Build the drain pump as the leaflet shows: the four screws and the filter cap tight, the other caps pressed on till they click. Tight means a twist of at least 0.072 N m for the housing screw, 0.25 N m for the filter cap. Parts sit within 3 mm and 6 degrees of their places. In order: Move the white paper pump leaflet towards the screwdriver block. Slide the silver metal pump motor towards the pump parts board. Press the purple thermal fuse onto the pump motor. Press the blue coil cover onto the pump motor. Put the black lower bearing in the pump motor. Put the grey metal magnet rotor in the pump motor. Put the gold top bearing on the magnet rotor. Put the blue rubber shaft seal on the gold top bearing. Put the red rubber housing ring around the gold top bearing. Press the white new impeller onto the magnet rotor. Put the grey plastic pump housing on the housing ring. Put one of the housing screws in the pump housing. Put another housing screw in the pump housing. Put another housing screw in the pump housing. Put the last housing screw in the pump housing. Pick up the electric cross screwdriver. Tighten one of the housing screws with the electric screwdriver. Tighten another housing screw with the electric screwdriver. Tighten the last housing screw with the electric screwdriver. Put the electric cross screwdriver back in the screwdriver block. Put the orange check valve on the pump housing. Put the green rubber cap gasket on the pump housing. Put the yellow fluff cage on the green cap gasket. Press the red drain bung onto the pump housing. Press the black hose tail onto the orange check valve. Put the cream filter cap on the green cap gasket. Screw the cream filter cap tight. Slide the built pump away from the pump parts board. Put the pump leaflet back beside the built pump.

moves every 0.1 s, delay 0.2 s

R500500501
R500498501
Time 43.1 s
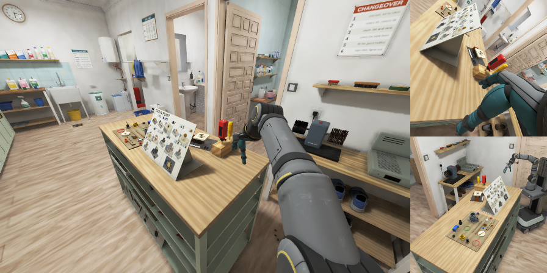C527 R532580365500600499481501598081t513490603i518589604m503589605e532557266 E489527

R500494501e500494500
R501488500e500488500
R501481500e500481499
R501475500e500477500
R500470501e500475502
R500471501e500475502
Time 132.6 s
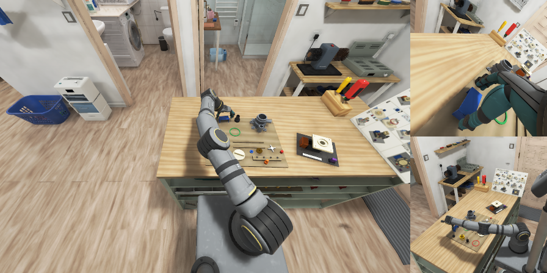C553 R527659405497599514599501512073t512496604i520582606m506582605e505600316 E500553

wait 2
Rt501503500i499499500m500498500
Rt501505500i499497500m500495500
Rt500505500
Rt500505500i500497500m500495500
Rt500505500i500498500m500495500
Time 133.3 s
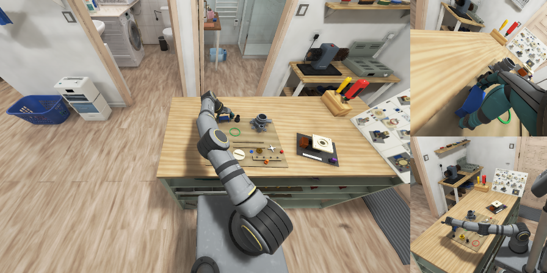C553 R527661405497599514599502512068t513499605i520580606m506580605e505601316 E500553

Rt500505500i500497500m500495500
Rt500505500m500495500
Rt500499500i500498500m500500499
Rt500499500i500498500m500501500
R500498500i500498500
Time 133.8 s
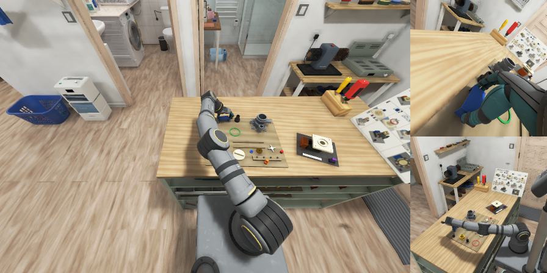C553 R527661405497599514599502512058t513505604i520576606m506574606e505601316 E500553

R500496500i500498499
R500491500i500497500
R501488500i500496500
R501483500t500508500i500498500m500496499
R501480499t501517499i500495500m500492499
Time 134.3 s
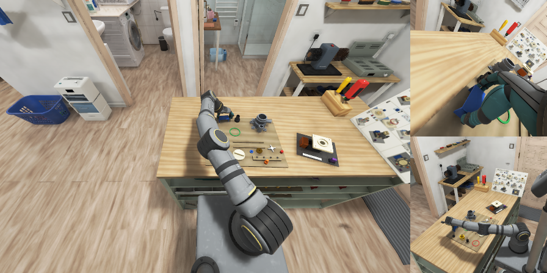C553 R527660405497599514599502512058t513504604i520573605m506575605e505601316 E500553

R500479499t501523498i500491500m500490499
R500481499
R500487500t501521497i499488499m499488498
R501494500
hold
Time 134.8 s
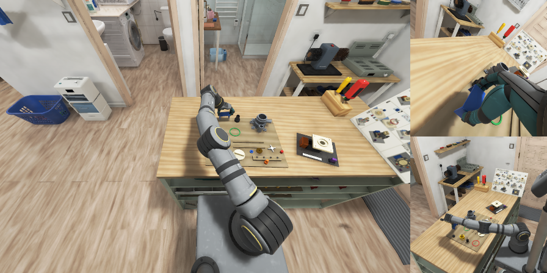C553 R527652404497599515599502512054t513507605i520573606m506573605e505597315 E500553

hold
hold
R503488499
R507477498
R518466493e498481492
R530464488500499499500
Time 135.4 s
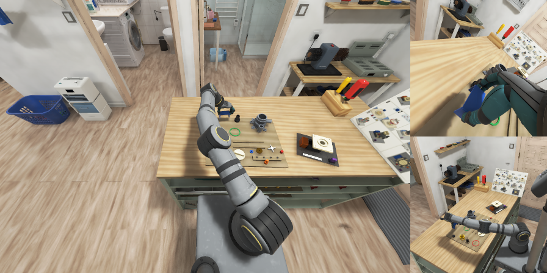C553 R527650404497599514599502512054t513506604i520572605m505572605e506596315 E500553

R537470485500494499500
R541480483499488499500
R544491481499483499500
R548497480499481499500
R554500478499481499500
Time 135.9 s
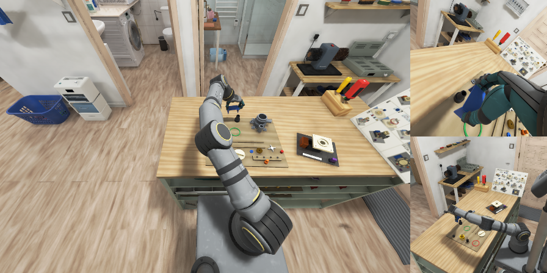C553 R539637400496599514598501518054t513506604i520572605m505572605e505584309 E500553

R558502477498481499500
R560504476498482499500
R560504476499483499500
R559503476499483499500
R559503476499483500500
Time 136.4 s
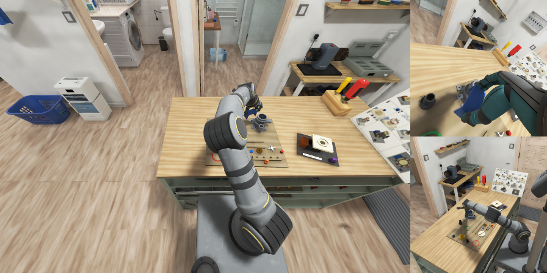C553 R563637390494599510589501546054t513506604i520572605m505572605e512569302 E500553

R559502476499483500500
R559502475499483500500
R559502475499482499500
R560502476499482499500
R560502477500482499500
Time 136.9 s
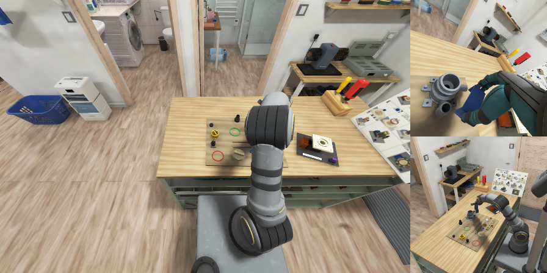C553 R589639380492599507574501567054t513506604i520572605m505572605e535559298 E500553

R559501478500482499500
R552503479500481499500
R545504482499480499500
R538506484499482500500
R535507485499487500500
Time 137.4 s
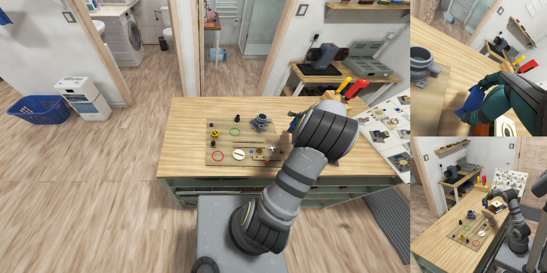C553 R614640370492600503552501585054t513506604i520572605m505572605e558559292 E500553

R533513485500492500500
R532518486
R525522490
R516522494
R507516497
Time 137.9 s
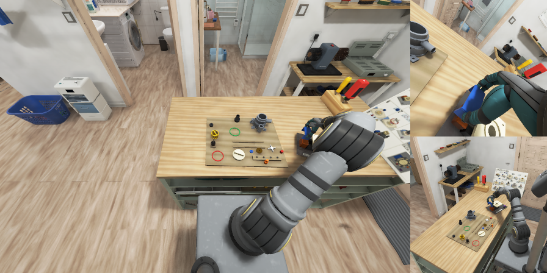C553 R629643364492600501535502594054t513506604i520572605m505572605e572565291 E500553

hold
Rt500522498m501490499
hold
hold
hold
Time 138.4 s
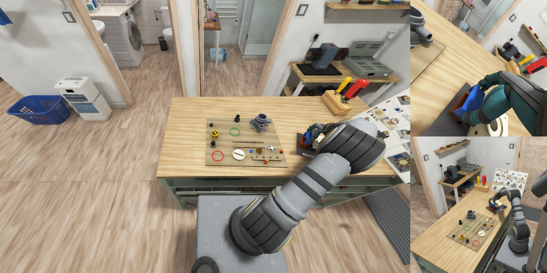C553 R634650361492600501535502594054t513506604i520572605m505572605e576569291 E500553

hold
R499500501t502522497
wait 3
R499501500501501500500
R500502500502502500500
R500503500t503522497m499489498
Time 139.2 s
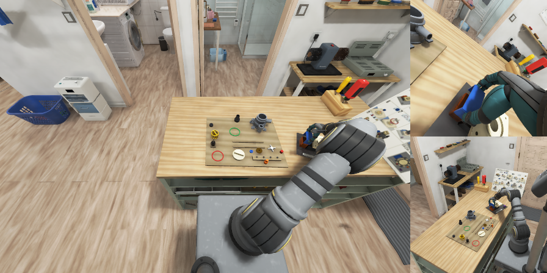C553 R634650362492600501535502594053t512507604i520572605m506573605e576569291 E500553

R500504501
R499505501500501500500
R499504501
hold
hold
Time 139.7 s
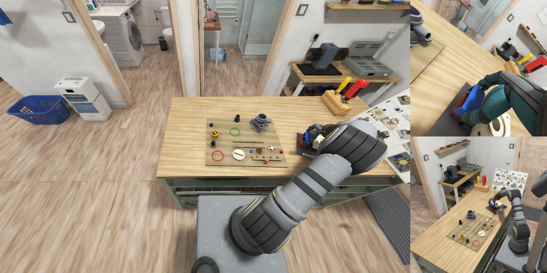C553 R634652362492600503537500593053t513506604i520572605m506572605e577569291 E500553

hold
R500502500
R501504500
R500507500
R500507500
R499507500
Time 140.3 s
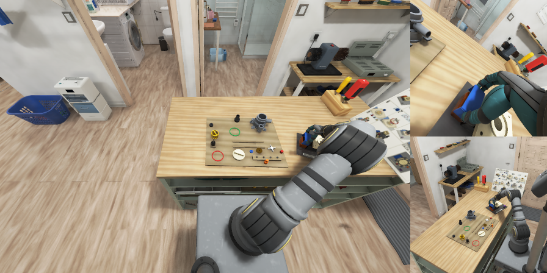C553 R634653362492600503537500593053t514506604i520572605m506572605e577569291 E500553

R500507501
R500507501
R500506501
R500506500
R500507500
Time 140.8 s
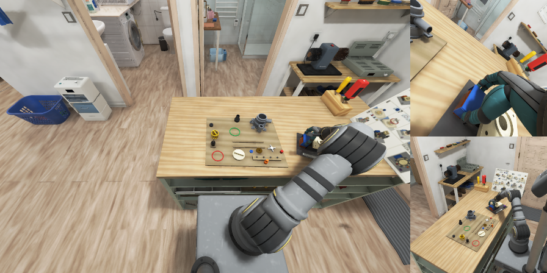C553 R634657362492600503537500593053t514506604i520572605m506572605e578570291 E500553

R500507500
R500507500
hold
hold
hold
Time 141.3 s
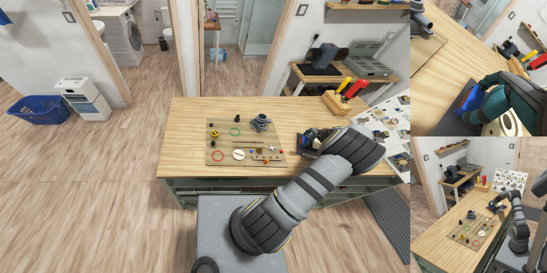C553 R634659362492600503537500593053t514506604i520572605m506572605e579572291 E500553

R499502501t500519498i499491500m500491499
R499501501t500514499i499493500m500493499
R499500501t500511500i499495500m500495500
R500499501t500508500i500496500m500496500
Rt500507500i500497500m500497500
Rt500506500
Rt500505500i500498500m500498500
hold
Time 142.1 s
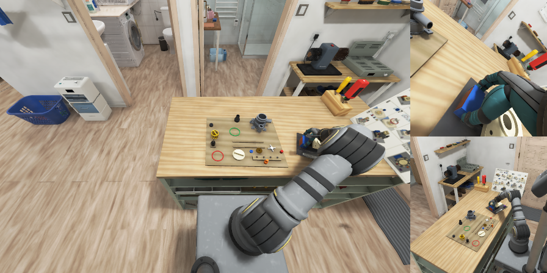C553 R634659362492600503537500593056t513505604i519573605m505573605e579572291 E500553

Rt499504500m500499500
Ri500498500
R499499501
R500498501t500504500i500499500
R500497501
R500497500
R500497500t500504500
R500497500
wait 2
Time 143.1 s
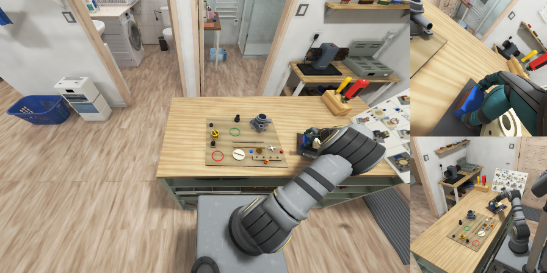C553 R634658362492600503537500593056t513504604i519573605m505573605e579571291 E500553

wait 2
Rt500502500i500499500m500499500
Rt499500500i500501500m499500500
Rt500499500m500501500
Rt500498500i500502500m500502500
Rt500498500i500503500m500503500
Rt500497500i500503500m500503500
Rt500496500i500504500m500505500
hold
Rm500502500
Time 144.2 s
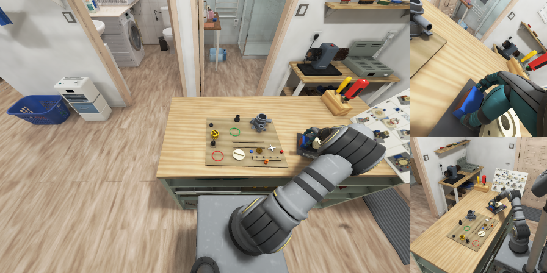C553 R634658362492600503537500593062t512502604i520576605m505576606e579571291 E500553

hold
R500496500e497498503
R499491500
R499484500
R499479500
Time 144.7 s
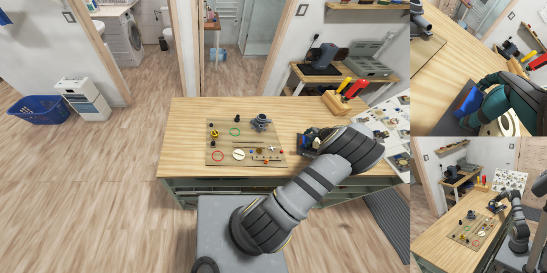C553 R634658362492600503537500593068t512498604i520579605m505580606e578571291 E500553

R500480500
R500487501
hold
hold
hold
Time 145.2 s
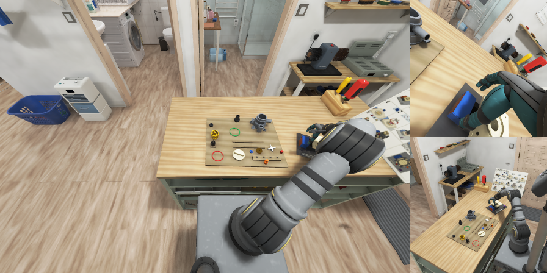C553 R634651362492600503537500593068t512498604i520579605m505580606e576568291 E500553

R494490502t500504500i500497500m500498500
R486481504t500509500i500492500m500492500
R469476509t500513500i500488500m500488500
R453479513t500512500i500488500m500488500
R441486517499500499500t500502500i500497500m500495500
R437493519t501508500i500497500m500496499
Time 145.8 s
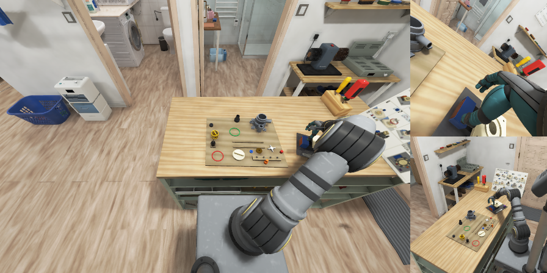C553 R629645363492600503538500593053t512506604i520571605m505572606e571564290 E500553

R435499520499499499500t500501500m500497500
R434502520499499499500t500504500i500495500m500495500
R433503518t500504500i500497500m500497500
R433502517499500499500t501517497i500492499m500492498
R433502517t500501500i500499500m500499500
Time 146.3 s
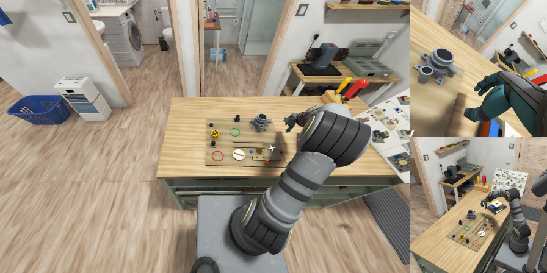C553 R602642371494600502537500593037t513514604i520564605m505564605e557557290 E500553

R433502518499500499500t500497500
R433502518m500503501
R434502517
R434502516499500499500
R435502516
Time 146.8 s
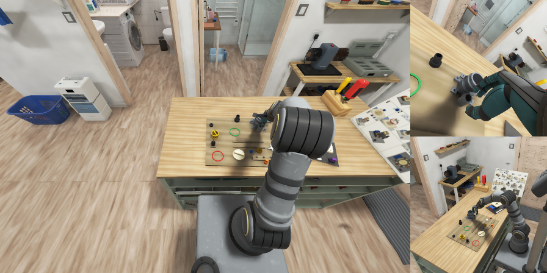C553 R575643378495600501537501593030t513519604i520561605m505561605e541554292 E500553

R435502517
R435503518500499499500
R434503518
R434503518500499499500
R438506516499500499500
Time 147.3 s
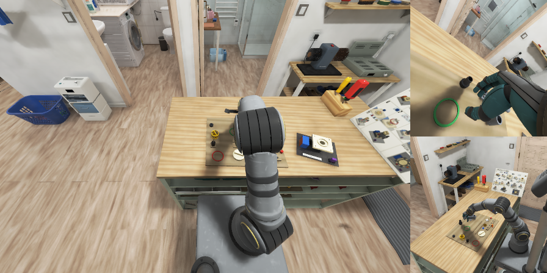C553 R546644385496600500537501593032t513517604i520561605m505561605e523558294 E500553

R444509514499500498500
R452514511
R460518509e474524506
R473523507e481521507
R484524505e487518507
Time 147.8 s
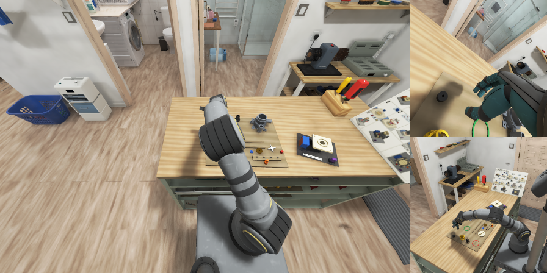C553 R517648392499600499537501593032t513517604i520561605m505561605e507567296 E500553

R494518503
hold
hold
hold
hold
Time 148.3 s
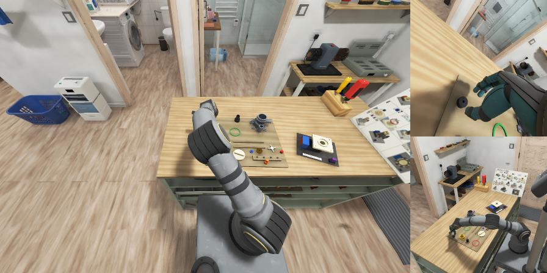C553 R509656394499600499537501593032t513517604i520561605m505561605e501574299 E500553

hold
hold
R502499500
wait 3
R500507501
R499514503
R498519504
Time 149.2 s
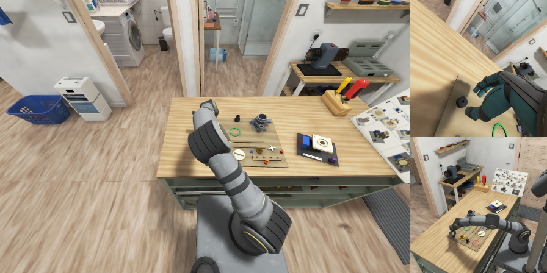C553 R509656394499600499537501593032t513517604i520561605m505561605e501574299 E500553

R498518504
R499516502
R500513500500500501500
R501508500
R501504500
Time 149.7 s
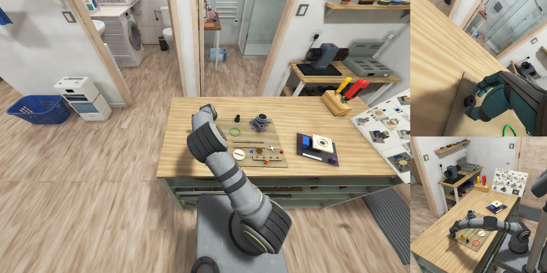C553 R508664396499600499536501593032t513517604i520561605m505561605e500578302 E500553

hold
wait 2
Rt500505500i500495500m500495500
hold
R501499500i500495500m500495500
Rt500503500i500495500m500495500
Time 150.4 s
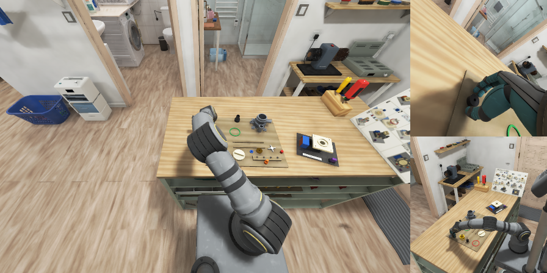C553 R508666396499600499536502593032t513517604i520561605m505561605e500579302 E500553

Rt500503500i500495500m500495500
Rt500501501i500494500m500494500
R501498500t500501499i500499499m500499499
R501496500t500506499i500499499m500498499
R501493500
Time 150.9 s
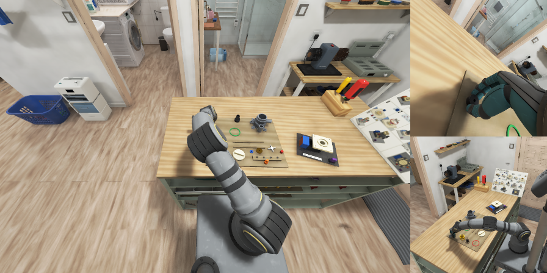C553 R508665396499600499536502593020t513521605i520553606m505553606e500579302 E500553

R501490500t500507499i500497500
R501486500m500497499
R501482500
R501480500i499497499
R501480500
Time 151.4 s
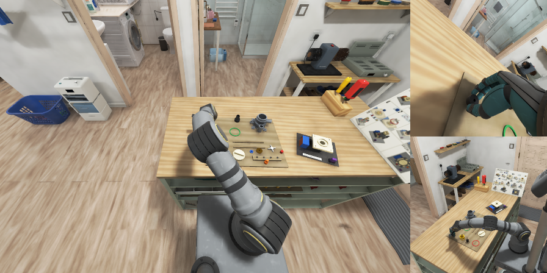C553 R508662396499600499536502593019t513523604i520553606m505554606e501578301 E500553

R501485500
R501491500
hold
hold
hold
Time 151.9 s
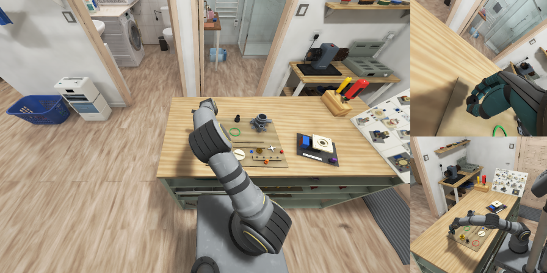C553 R508655396499600499537502593018t513522605i520553606m505554606e502574300 E500553

R501494500
R501489500
R500486500t502506499
R500487500
R500491500
hold
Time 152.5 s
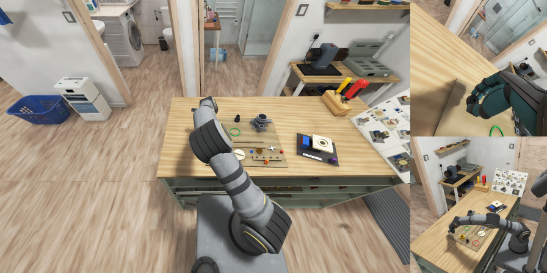C553 R508652395499600499537502593018t513522605i520553606m505554606e502573299 E500553

hold
hold
B499500500
B493495500
B481486500
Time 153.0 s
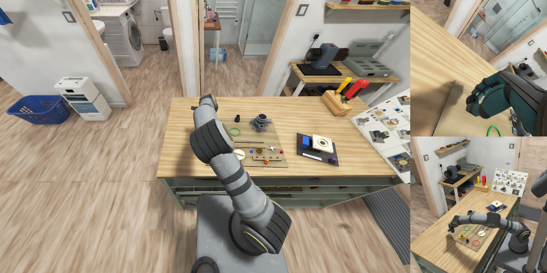C553 R508650395499600499536502593018t514522605i520553606m505554606e502572298 E500553

B469476501
B461470501
B458469501
B461471501
Rt500506499 B470477501
